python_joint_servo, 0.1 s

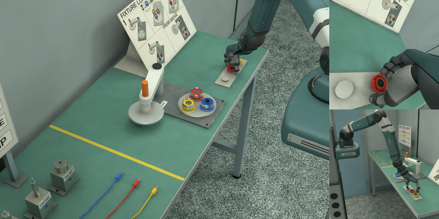R joints 40 61 103 -21 0, 501 -347 877, 0 0 -100, 77 -64 0, 50, tips 15 14 125, 21 79 126, 4 80 126. Torso joints 803. Base. Camera -50 1098 1989, 39 -64 -66, -86 -52 -1
arm.servo_j([0.693, 1.071, 1.795, -0.367, 0.003])
arm.gripper.move(0.050)
arm.move_thumb(0.015, 0.014, 0.125)
arm.move_index(0.021, 0.079, 0.126)
arm.move_middle(0.004, 0.080, 0.126)
torso.move(0.803)
base.move(0.000, 0.000, 0.000)

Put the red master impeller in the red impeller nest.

arm.servo_j([0.692, 1.074, 1.794, -0.373, 0.001])
arm.move_index(0.021, 0.080, 0.126)
